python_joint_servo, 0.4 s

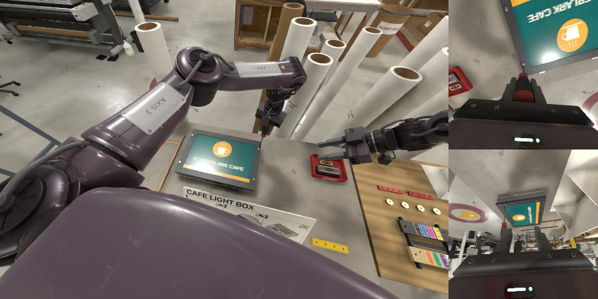R joints 85 59 -90 88 -64 38 32, 517 -186 1175, -6 71 -71, -100 -8 1, 47. L joints 94 -2 -114 46 -75 19 127, 604 25 1095, 0 0 -100, 22 97 0, 29. Torso joints 931. Base. Head 23 57. Camera 122 25 1628, 49 21 -84, 39 -92 0
right.servo_j([1.485, 1.021, -1.570, 1.536, -1.112, 0.658, 0.559])
right.gripper.move(0.047)
left.servo_j([1.633, -0.037, -1.982, 0.808, -1.301, 0.324, 2.223])
left.gripper.move(0.029)
torso.move(0.931)
base.move(0.000, 0.000, 0.000)
head.move(0.399, 0.999)

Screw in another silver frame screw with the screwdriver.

right.servo_j([1.483, 1.020, -1.574, 1.534, -1.109, 0.657, 0.559])
left.servo_j([1.632, -0.033, -1.984, 0.813, -1.298, 0.323, 2.485])
left.gripper.move(0.000)
torso.move(0.933)
base.move(0.000, 0.000, -0.001)
